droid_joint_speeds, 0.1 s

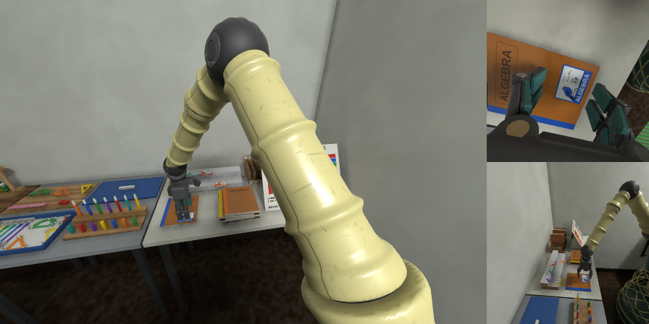R joints 136 0 14 98 -16 -40 132, 771 -98 50, 0 0 -100, -94 33 0, 76. Torso joints 490. Base. Head -29 28. Camera 130 -45 607, 77 -43 -47, -48 -88 0

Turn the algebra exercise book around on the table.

[-0.17, 0.01, -0.06, -0.23, 0.00, -0.04, -0.08, 0.00, 0.001, 0.000, 0.000, 0.00, 0.00, 0.00]
